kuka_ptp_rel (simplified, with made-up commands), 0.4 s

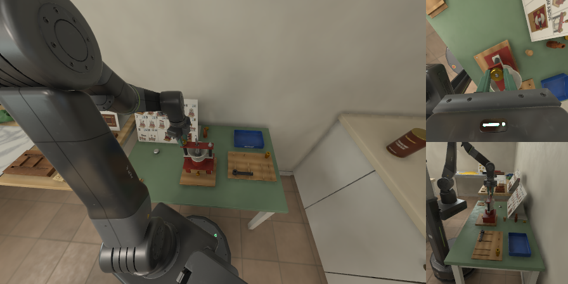R joints 60 27 100 0 53 116, 209 -385 244, 0 0 -100, 8 -100 0, 28. Torso joints 489. Base. Head -61 50. Camera -133 -68 776, 31 -56 -77, -88 -48 0

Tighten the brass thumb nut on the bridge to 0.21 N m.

PTP_REL {A1 0.01, A2 0.06, A3 -0.05, A4 -0.02, A5 -0.05, A6 44.31}
GRIP(0.0)
